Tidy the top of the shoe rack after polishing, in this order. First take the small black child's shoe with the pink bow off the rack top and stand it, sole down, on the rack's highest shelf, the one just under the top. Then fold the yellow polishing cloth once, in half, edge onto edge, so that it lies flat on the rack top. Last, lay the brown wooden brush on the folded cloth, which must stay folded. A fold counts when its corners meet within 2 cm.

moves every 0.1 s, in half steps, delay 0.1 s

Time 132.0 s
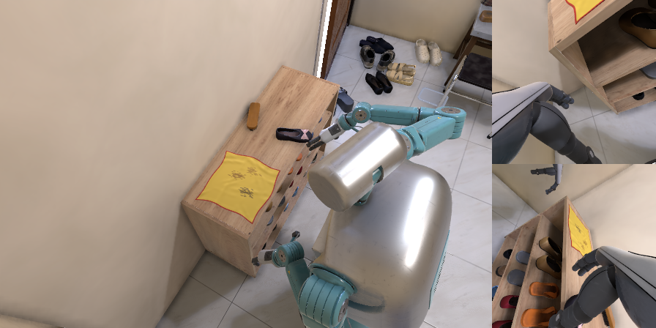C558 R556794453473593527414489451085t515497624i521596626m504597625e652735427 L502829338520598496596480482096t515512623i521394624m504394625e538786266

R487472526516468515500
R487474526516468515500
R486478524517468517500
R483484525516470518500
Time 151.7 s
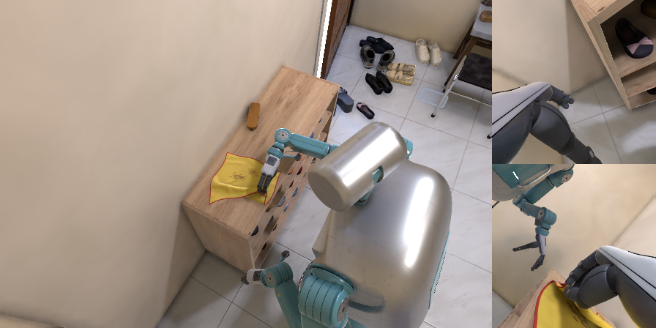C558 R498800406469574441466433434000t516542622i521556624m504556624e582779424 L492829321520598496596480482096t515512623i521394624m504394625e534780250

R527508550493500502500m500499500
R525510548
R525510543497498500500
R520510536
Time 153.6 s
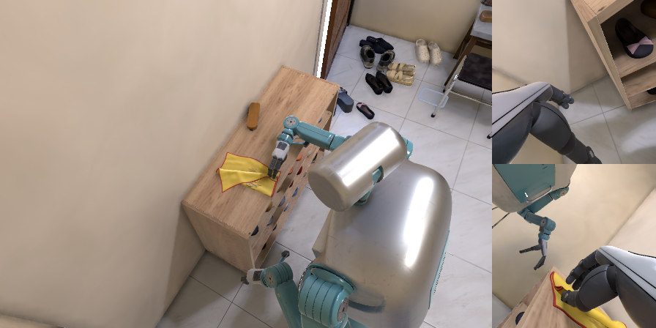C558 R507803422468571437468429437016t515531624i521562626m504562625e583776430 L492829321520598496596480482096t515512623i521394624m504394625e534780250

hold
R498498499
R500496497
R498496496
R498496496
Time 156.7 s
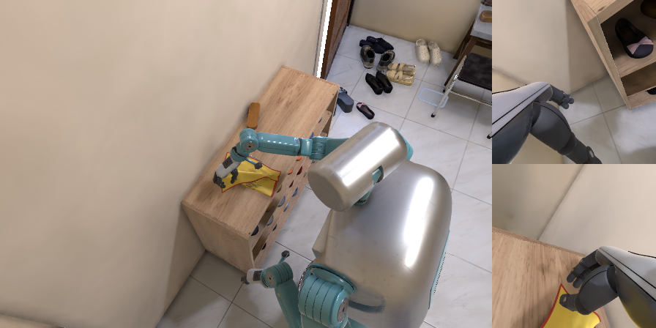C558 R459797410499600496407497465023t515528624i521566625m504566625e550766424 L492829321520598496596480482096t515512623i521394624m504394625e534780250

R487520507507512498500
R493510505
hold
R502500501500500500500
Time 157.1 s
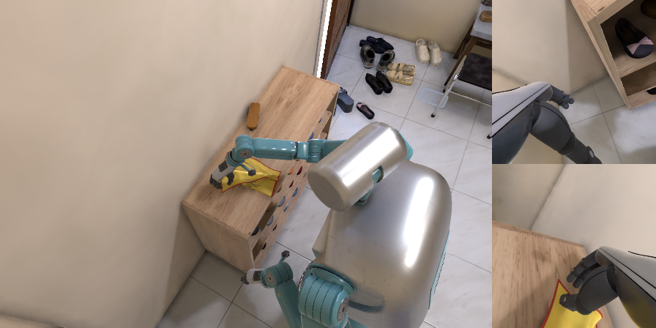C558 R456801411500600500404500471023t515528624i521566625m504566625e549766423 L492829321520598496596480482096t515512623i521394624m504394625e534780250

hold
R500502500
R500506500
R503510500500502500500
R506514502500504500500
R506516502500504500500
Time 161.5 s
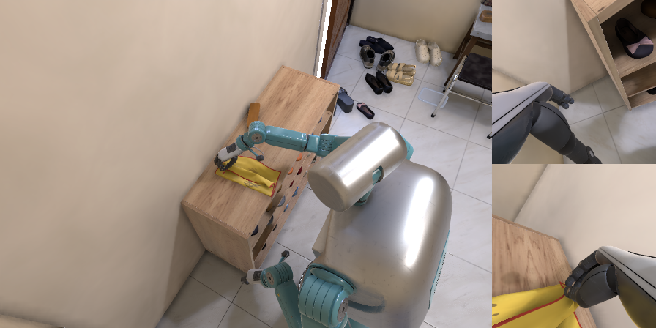C558 R457799432475596494406474478000t516543622i521556624m504555623e561769430 L492829321520598496596480482096t515512623i521394624m504394625e534780250

R499524530498502509500
R501518521499500507500
R500512513
hold
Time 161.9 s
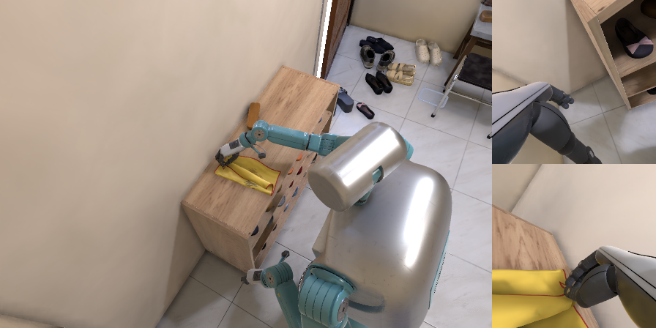C558 R457803437468595492408467479000t516543622i521556624m504555623e562769430 L492829321520598496596480482096t515512623i521394624m504394625e534780250

R499500502
R500500500
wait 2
Rt500502499i500497499m500501501
R498500499t500494501i500502500m500505501
Rt499489502i500505501m500507502
Rt499489502i500506501
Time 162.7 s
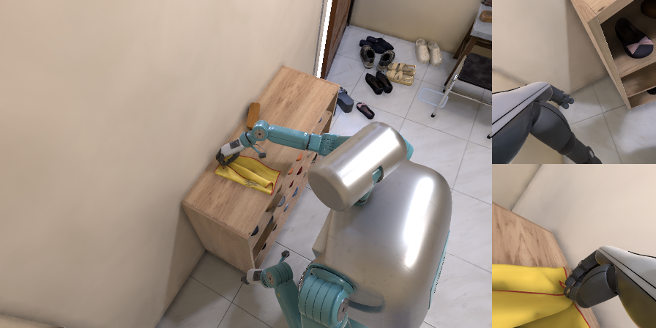C558 R456804438468594493408467479002t516540623i521557624m504558624e562769430 L492829321520598496596480482096t515512623i521394624m504394625e534780250

hold
hold
R497500500
R497498500
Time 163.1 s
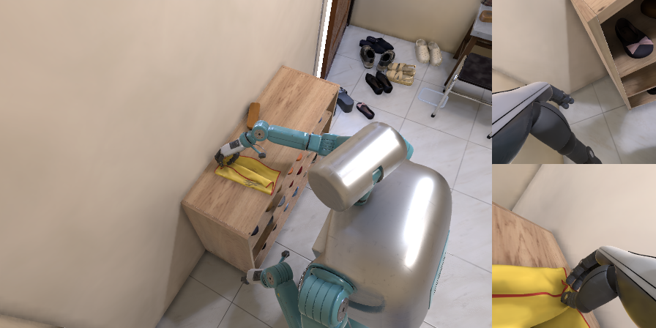C558 R456804438468595493408467479016t515531624i521562625m504562625e562769430 L492829321520598496596480482096t515512623i521394624m504394625e534780250

R496498499
R496498499
R496500499
R496500499
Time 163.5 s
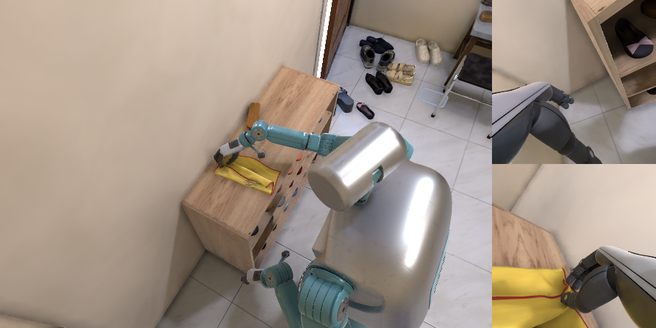C558 R455803438468594493408467479016t515531624i521562625m504562625e561769430 L492829321520598496596480482096t515512623i521394624m504394625e534780250

hold
R498498499
hold
hold
hold
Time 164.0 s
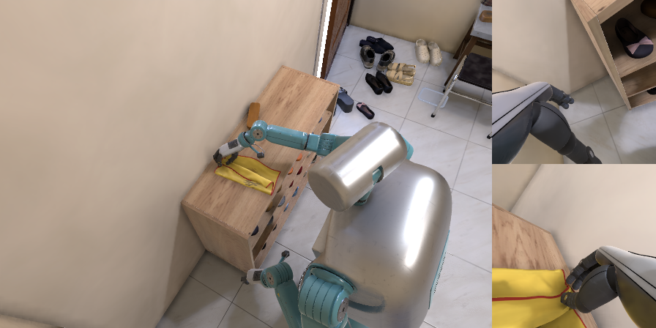C558 R455803437468595493408467479016t515531624i521562625m504562625e560768430 L492829321520598496596480482096t515512623i521394624m504394625e534780250

R499496494501498498500t500505500i500495500m500496500
R499488489503494497500t501505499i500498499m500498499
R498478480505488494500t500502500i500498500m500498500
R498472470505482491500t500502500i500499500m500499500
R498466460507476488500t501505498i500495499m500498499
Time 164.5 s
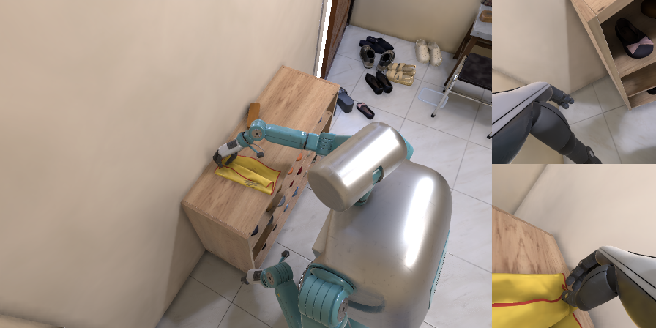C558 R455800434472596493408471473010t515535624i521560625m504560625e558766431 L492829321520598496596480482096t515512623i521394624m504394625e534780250

R499464453510472485500t500499500i500499500m500499500
R500470452511470483500t500504499i500498499m500498499
R504478450511468483500t500498502i500501501m500500501
R508486452512468482500t500501500i500499500
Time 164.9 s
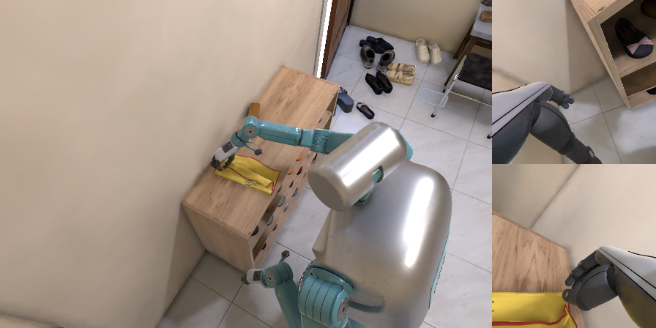C558 R455793425483599496414483452006t515537623i521557625m504558625e551761432 L492829321520598496596480482096t515512623i521394624m504394625e534780250

R511492455512468482500t501505498i500496499m500498499
R517502463511468483500t500499500i500501500m500499500
R527512473510470485500i500501501
R536520490506472487500m500501501
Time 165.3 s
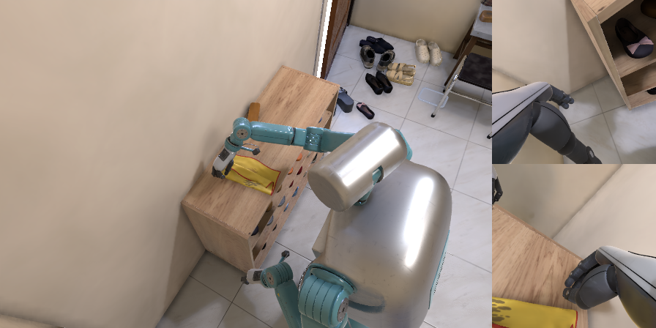C558 R459793416496600502426498433003t516539623i521556625m504557625e546757431 L492829321520598496596480482096t515512623i521394624m504394625e534780250

R542530508504474488500
R542538521502478491500
R537542524501484496500
R527540521500492497500
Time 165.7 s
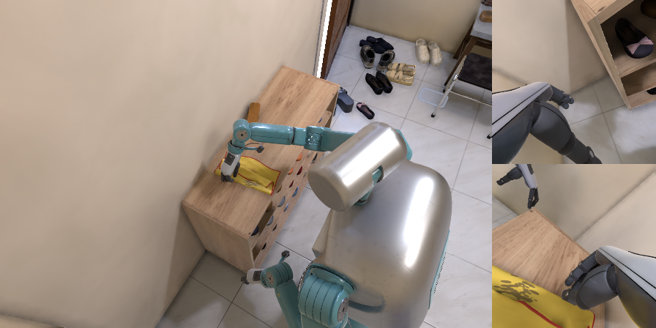C558 R467799418503600505439505421007t515536624i521557626m504558625e549758432 L492829321520598496596480482096t515512623i521394624m504394625e534780250

R513532513498496499500
R505524507
R502514501
R500508500
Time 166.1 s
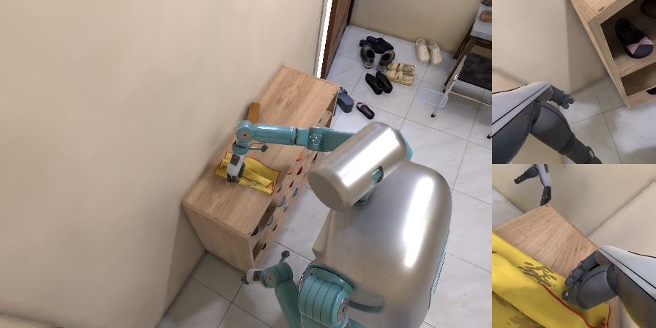C558 R470805420503600504442505419007t515536624i521557626m504558625e550759432 L492829321520598496596480482096t515512623i521394624m504394625e534780250

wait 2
Ri500501500
hold
R502502501i500502499
Rt500497500i500505500m500504500
R503502503i501505500m500505500
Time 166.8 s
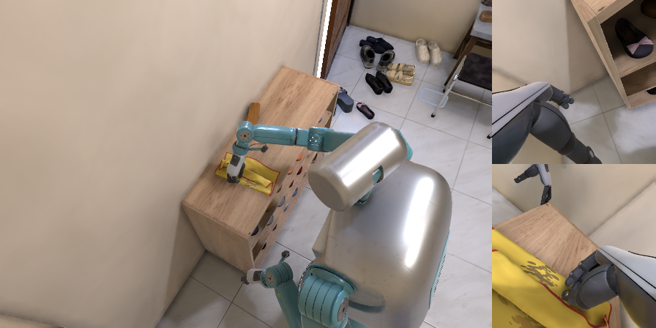C558 R470806420503600504442505419007t515536624i521557625m504558625e550759432 L492829321520598496596480482096t515512623i521394624m504394625e534780250

R503502505t500497500i501506500m500505500
R505500507499500502500t500496500i501508500m500507500
R505502507m500506500
R503502505t500494500i500509500m500508500
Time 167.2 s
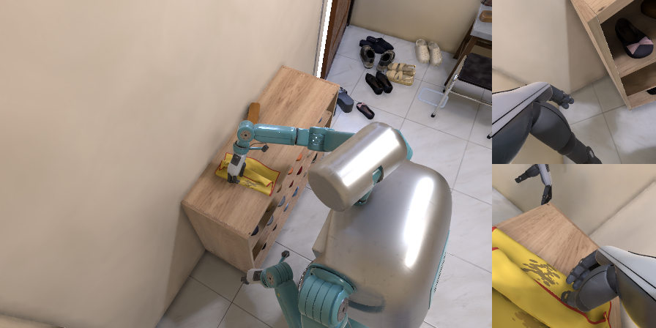C558 R471806421502600504442505419017t515532624i522564624m504564625e551760433 L492829321520598496596480482096t515512623i521394624m504394625e534780250

R503502505497500500500m499507500
R503500505t500494500i499509501m499509500
R503502505t500495500i499507501
R503502505t500494500i499508501m500508501
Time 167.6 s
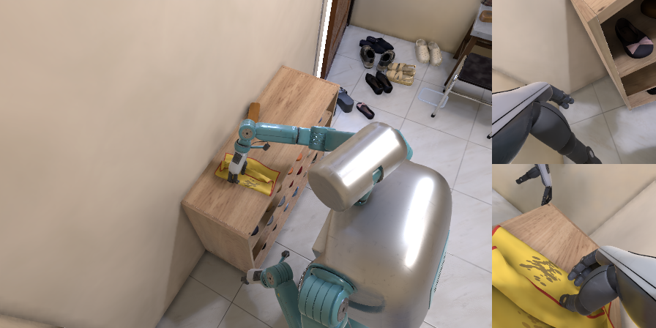C558 R472806423502600503442503419031t515526624i521572625m504573625e552760433 L492829321520598496596480482096t515512623i521394624m504394625e534780250

R505502507t500495500i500508500m500506500
R505502507t500494500i500508500m501507500
R503502505500500500500t500495500i500507500m501506500
R503502505t500494500i500507500m501506500
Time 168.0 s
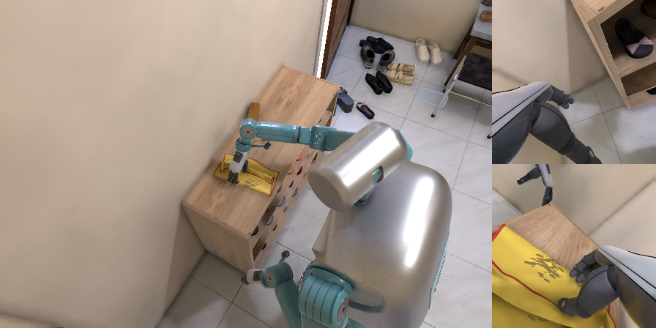C558 R473806424502600502442503419045t515520624i521580625m504580625e553760434 L492829321520598496596480482096t515512623i521394624m504394625e534780250

R505502507t500495500i500506500m500505500
R505502507t500494500i500506500m500505500
R503502505500500500500t500495500i501506500m500505501
R503502505t500495500i501506500m500505501
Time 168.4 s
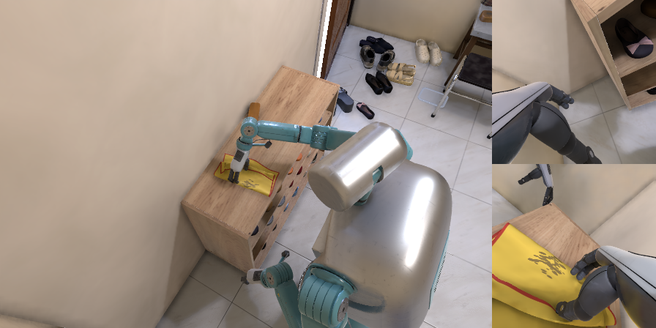C558 R473806425502600502442503419057t515514624i521586625m504586625e554760435 L492829321520598496596480482096t515512623i521394624m504394625e534780250

R505502504t501495500
R506502505t501495500i500505500m500505500
R505502507t500495500i500504500
R505502507t500494500i500505500m500505500
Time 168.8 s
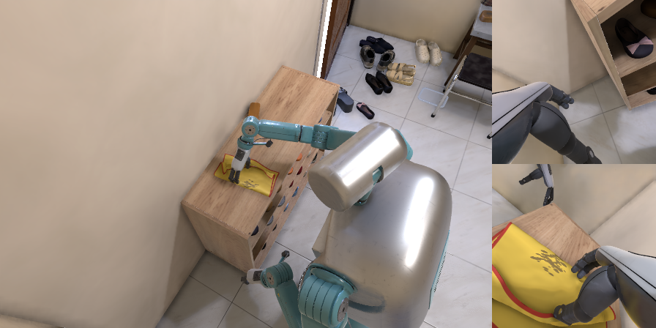C558 R474806426501600502442502419068t515508624i521592625m504591625e555760435 L492829321520598496596480482096t515512623i521394624m504394625e534780250

R503502505
R505502507500500500500t500494500i500505499m501505500
R505502507
R505502507t500494500i500502500m501506500
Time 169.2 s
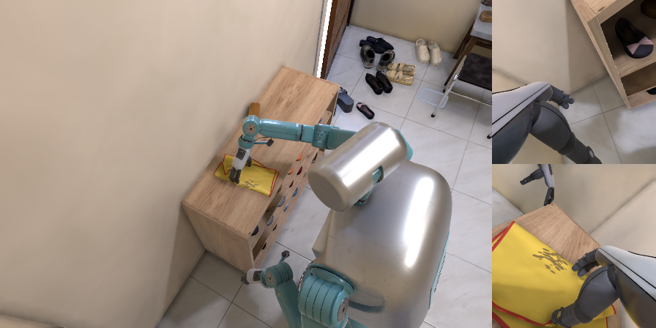C558 R475806427501600502442502419080t515502624i521597625m504597625e556760436 L492829321520598496596480482096t515512623i521394624m504394625e534780250

R503502505t500496500i500499501m500504500
R503502505t500494500i500501501m500506500
R505502507t500497500i500500501m500504500
R505502507t500494500i500504500m500507500
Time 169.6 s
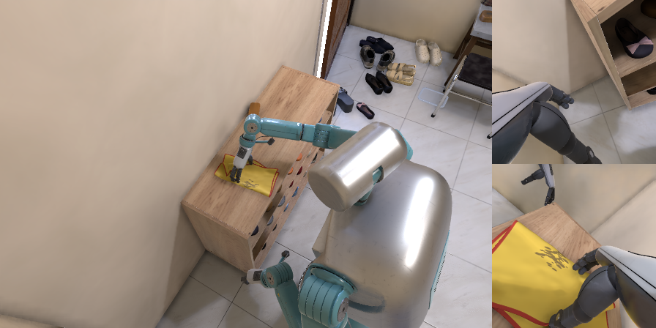C558 R476806429501600502442502419089t515496624i521599625m504602625e556760437 L492829321520598496596480482096t515512623i521394624m504394625e534780250

R503502505t500497500i500502500m500504500
R503502505t500494499i500506499m500507500
R503502505m500505500
Ri500503499
